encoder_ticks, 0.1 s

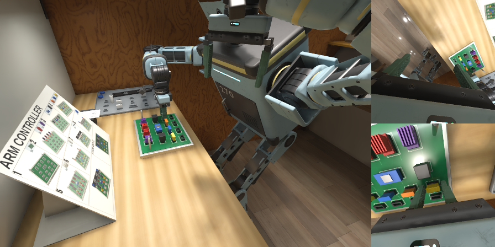R joints 117 49 -92 132 -95 89 -90, 380 -183 844, -1 -1 -100, -13 -99 1, 40. L joints 162 52 -85 114 -49 112 -78, 354 241 1160, 0 0 -100, 52 -86 0, 110. Torso joints 351. Base. Camera 630 556 1293, -38 -75 -54, -89 45 0
3378,2603,1005,3545,970,3056,1028,40,3895,2642,1082,3342,1490,3322,1163,110,351,0,0,2048

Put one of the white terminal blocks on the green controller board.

3396,2604,1022,3548,999,3071,1032,40,3895,2642,1082,3343,1490,3322,1163,110,351,0,0,2048
